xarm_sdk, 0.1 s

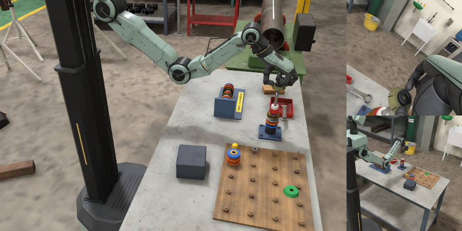R 812 -36 239, 5 2 -100, 100 -3 5, 22, tips 22 27 129, 22 84 131, 8 54 76, -14 52 68. Base. Camera 693 -1270 894, -22 80 -56, 97 25 -2
arm.set_servo_cartesian([812.2, -35.8, 238.9, 177.4, -1.0, 88.5])
arm.set_gripper_position(165)
arm.move_thumb(22.0, 27.5, 129.1)
arm.move_index(22.5, 83.7, 130.8)
arm.move_middle(7.9, 54.1, 76.3)
arm.move_ring(-13.6, 51.6, 68.4)
base.move(0.0, 0.0, 0.0)

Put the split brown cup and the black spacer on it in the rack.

arm.set_servo_cartesian([811.1, -50.0, 245.3, 177.5, -1.1, 88.5])
arm.set_gripper_position(50)
arm.move_thumb(22.7, 35.4, 126.2)
arm.move_index(23.5, 74.7, 126.9)
arm.move_middle(7.9, 54.0, 77.1)
arm.move_ring(-13.5, 51.2, 69.0)
base.move(0.1, 0.0, 0.0)
